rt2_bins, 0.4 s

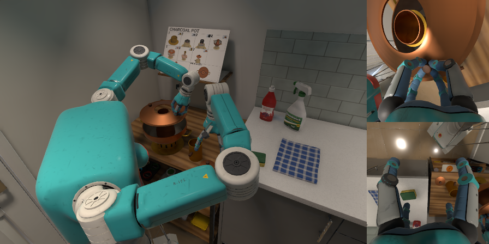R 418 -32 343, 0 0 -100, 0 100 0, 126, tips 0 -73 123, 72 0 123, 0 72 123, -72 0 123. L 368 352 266, -34 19 -92, 62 78 -7, 12, tips 0 12 121, 13 0 123, 0 -14 123, -14 0 121. Base. Camera 162 -586 882, 20 79 -58, 96 -29 -6

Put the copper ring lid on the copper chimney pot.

0 128 128 128 128 128 128 0 128 128 128 128 128 128 128 128 128 128 128 128 127 129 92 126 129 128 255 128 128 128 128 128 127 128 128 128 128 128 128 128 128 128
